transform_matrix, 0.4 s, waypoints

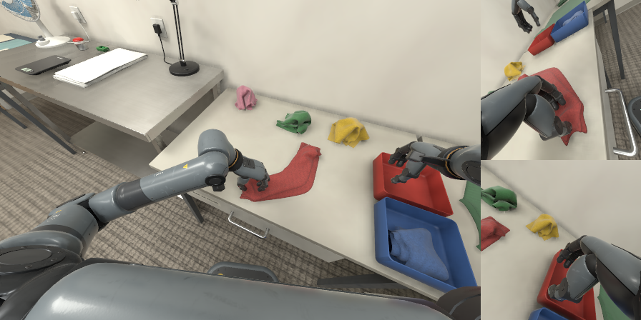R 431 -407 934, 8 -3 -100, 92 -37 8, 47, tips 17 15 123, 26 78 124, 6 78 124, -15 79 121. L 393 -4 827, 0 0 -100, -23 97 0, 34, tips 17 -22 124, 26 -72 125, 6 -72 125, -15 -72 121. Base. Head 6 52. Camera 125 8 1315, 61 6 -79, 10 -99 0
right matrix: 0.375 0.924 0.080 0.431 0.927 -0.374 -0.027 -0.407 0.005 0.085 -0.996 0.934; gripper: 0.047; thumb: 0.017 0.015 0.123; index: 0.026 0.078 0.124; middle: 0.006 0.078 0.124; ring: -0.015 0.079 0.121
left matrix: -0.974 -0.228 0.000 0.393 -0.228 0.974 0.000 -0.004 0.000 0.000 -1.000 0.827; gripper: 0.034; thumb: 0.017 -0.022 0.124; index: 0.026 -0.072 0.125; middle: 0.006 -0.072 0.125; ring: -0.015 -0.072 0.121
base: 0.000 0.000 0.000
head: 0.104 0.908

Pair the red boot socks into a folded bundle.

right matrix: 0.375 0.924 0.078 0.431 0.927 -0.374 -0.028 -0.407 0.003 0.082 -0.997 0.934; ring: -0.015 0.078 0.121
left matrix: -0.974 -0.228 0.000 0.392 -0.228 0.974 0.000 -0.004 0.000 0.000 -1.000 0.820; gripper: 0.035; thumb: 0.016 -0.022 0.124; middle: 0.006 -0.073 0.125
head: 0.102 0.907
